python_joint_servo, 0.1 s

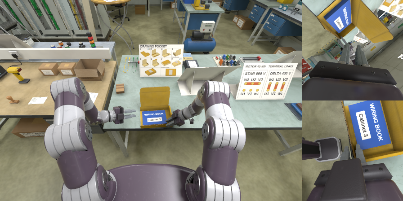R joints 10 50 27 87 -115 -42 19, 460 -119 57, 4 61 -79, 100 1 6, 22. L joints 19 44 25 104 -87 -67 -47, 468 111 168, 38 -84 -38, 66 -4 75, 21. Torso joints 808. Base. Head 0 50. Camera 22 1 830, 64 0 -77, 0 -100 0
right.servo_j([0.168, 0.869, 0.474, 1.513, -2.002, -0.732, 0.333])
right.gripper.move(0.022)
left.servo_j([0.332, 0.774, 0.430, 1.819, -1.524, -1.174, -0.825])
left.gripper.move(0.021)
torso.move(0.808)
base.move(0.000, 0.000, 0.000)
head.move(-0.002, 0.873)

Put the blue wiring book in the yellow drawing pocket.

right.servo_j([0.223, 0.901, 0.389, 1.499, -2.124, -0.838, 0.560])
right.gripper.move(0.018)
left.servo_j([0.317, 0.946, 0.264, 1.598, -1.713, -1.280, -0.287])
left.gripper.move(0.028)
head.move(0.000, 0.873)
